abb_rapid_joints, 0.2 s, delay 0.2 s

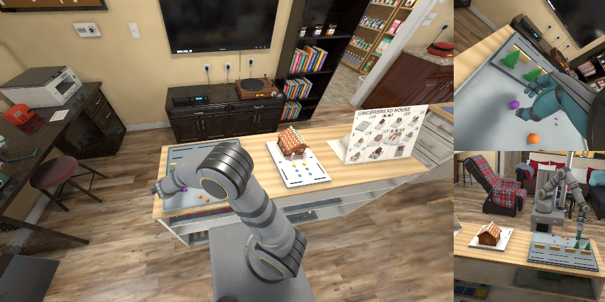R joints -45 31 9 112 -66 43 120, 392 289 900, 0 0 -100, 96 -27 0, 33, tips 12 17 105, 20 62 105, 5 63 105. Torso joints 586. Base. Camera 16 146 1555, 64 -11 -76, -17 -98 0
MoveAbsJ [-45.0,31.2,9.2,111.7,-65.5,42.8,120.3], vmax, fine, tool0;
g_MoveTo 33.1;
Set_thumb [12.4,16.5,104.7];
Set_index [19.8,61.9,105.4];
Set_middle [5.5,62.5,105.0];
Set_torso [586.3];
Set_base [0.0,0.0,0.0];

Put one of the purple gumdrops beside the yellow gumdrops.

MoveAbsJ [-46.3,34.5,7.5,111.4,-69.3,41.1,124.5], vmax, fine, tool0;
g_MoveTo 28.6;
Set_thumb [12.4,20.5,104.7];
Set_index [19.8,58.9,105.4];
Set_middle [5.5,60.5,105.0];
Set_base [0.0,-0.1,0.0];
